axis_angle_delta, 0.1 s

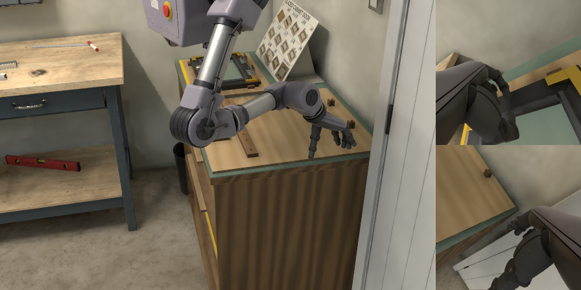R 257 -317 92, -1 -10 -100, 100 5 -2, 96, tips 15 -12 123, 26 105 124, 5 106 125, -16 106 122, -40 102 103. L 442 652 55, 0 0 -100, -9 -100 0, 11, tips 15 -28 108, 22 -64 109, 5 -44 74, -11 -40 66, -27 -38 59. Base. Camera -613 -1240 843, 42 76 -51, 86 -50 -4

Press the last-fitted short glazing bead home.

right position: 0.0 0.0 0.0; thumb: 0.0 0.0 0.0; index: 0.0 0.0 0.0; middle: 0.0 0.0 0.0; ring: 0.0 0.0 0.0
left position: 0.0 0.0 -1.0; rotation: 0.46 0.21 -0.86 0.1; gripper: 1.1; thumb: 0.1 0.0 0.0; index: 0.0 0.0 0.0; middle: 0.0 0.0 0.0; ring: 0.0 0.0 0.0; little: 0.0 0.0 0.0
base: 0.0 0.0 0.0
